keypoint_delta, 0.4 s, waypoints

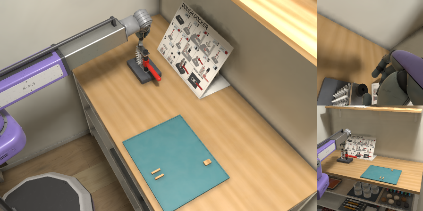R -89 989 1206, 2 100 0, -12 1 99, 17, tips 16 23 105, 17 72 105, 6 36 86, -9 31 78, -18 32 70. Base. Camera 1172, 0 78 63, 100 0 0

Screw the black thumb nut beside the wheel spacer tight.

R503499499508501502484500504t500499500i500500500m500500500r500500500l501500499 B500500500
